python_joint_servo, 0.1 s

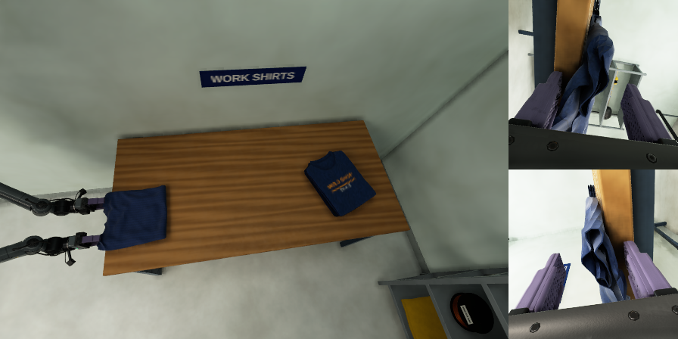R joints -14 -7 -23 68 26 34 -87, 452 -91 19, 100 -2 0, 0 0 -100, 68. L joints -14 -4 -24 69 26 33 -85, 453 98 17, 100 -1 0, 0 0 100, 68. Torso joints 528. Base. Camera 1056 -402 1271, 14 42 -89, 98 -16 8
right.servo_j([-0.251, -0.117, -0.395, 1.192, 0.457, 0.594, -1.518])
right.gripper.move(0.068)
left.servo_j([-0.245, -0.071, -0.417, 1.202, 0.450, 0.580, -1.490])
left.gripper.move(0.068)
torso.move(0.528)
base.move(0.000, 0.000, 0.000)

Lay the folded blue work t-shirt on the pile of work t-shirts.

right.servo_j([-0.249, -0.118, -0.394, 1.187, 0.457, 0.597, -1.517])
right.gripper.move(0.060)
left.servo_j([-0.243, -0.073, -0.416, 1.198, 0.450, 0.581, -1.490])
left.gripper.move(0.059)
